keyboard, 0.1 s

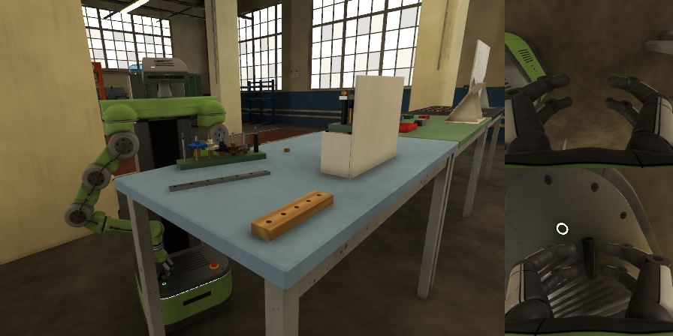R -473 856 1151, 0 100 0, -99 0 10, 33, tips 19 -24 130, 18 24 130, -18 24 130, -18 -24 130. L 88 582 1574, 0 100 0, 98 0 21, 50, tips 18 33 132, 18 -33 132, -18 -32 132, -18 33 131. Base. Camera 1118, -1 27 96, 100 3 0

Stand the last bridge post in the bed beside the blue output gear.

R> f3
